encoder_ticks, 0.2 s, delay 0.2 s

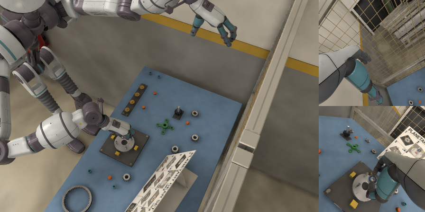R joints 77 48 -61 116 46 -71 41, 697 -126 91, 0 1 -100, 94 35 0, 13, tips 24 35 133, 26 81 135, 9 55 82. L joints 127 8 -35 42 22 -100 15, 952 189 669, 7 17 -98, -98 -15 -10, 119, tips 21 14 152, 30 -130 154, 6 -130 154. Torso joints 483. Camera 1253 -597 1458, -31 45 -84, 83 56 -1
2925,2599,1353,3367,2572,1235,2517,13,24,35,133,26,81,135,9,55,82,3491,2139,1651,2525,2295,907,2220,119,21,14,152,30,-130,154,6,-130,154,483

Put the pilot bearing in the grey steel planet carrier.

2949,2509,1327,3361,2529,1175,2573,10,24,37,132,26,78,134,9,55,82,3491,2139,1650,2524,2295,908,2220,119,21,14,152,30,-130,154,6,-130,154,483
